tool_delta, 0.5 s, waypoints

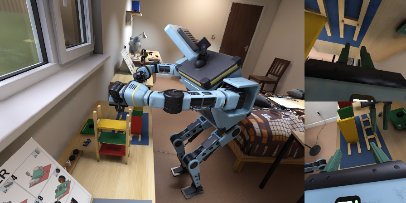R -65 462 973, 2 51 -86, -100 0 -2, 76. L -160 504 870, -1 87 49, -100 0 -2, 29. Base. Camera 581, 4 44 90, 100 -10 0

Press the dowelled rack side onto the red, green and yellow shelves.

R500500500 L511499561500500500500 B500500500
